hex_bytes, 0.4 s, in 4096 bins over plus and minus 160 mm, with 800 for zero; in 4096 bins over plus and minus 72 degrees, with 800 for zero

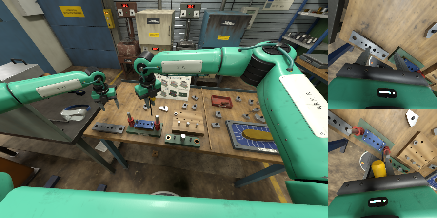R -68 383 403, 0 100 0, 80 0 60, 19. L -319 468 465, 1 100 0, 96 0 29, 72. Base. Head 3 46. Camera 616, 0 72 70, 100 0 0

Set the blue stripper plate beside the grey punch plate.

4E8A856C38047FE8ABE5B556BC56D47FA8084BE58A800800800800800
